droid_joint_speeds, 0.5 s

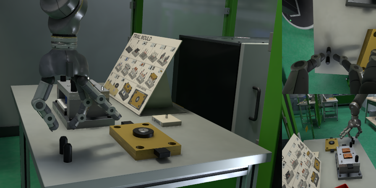R joints 61 38 4 110 -14 37 -55, 334 -429 83, 0 0 -100, 99 -14 0, 25, tips 0 -25 176, 30 125 157, 0 23 178, -30 125 157. Torso joints 809. Camera 41 -1190 340, 55 81 -22, 83 -55 5

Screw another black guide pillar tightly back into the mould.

[-0.01, 0.14, -0.01, -0.02, 0.02, -0.14, 0.04, 0.84, 0.000, 0.000, 0.000, 0.000, 0.000, 0.000, 0.000, 0.000, 0.000, 0.000, 0.000, 0.000, 0.000]
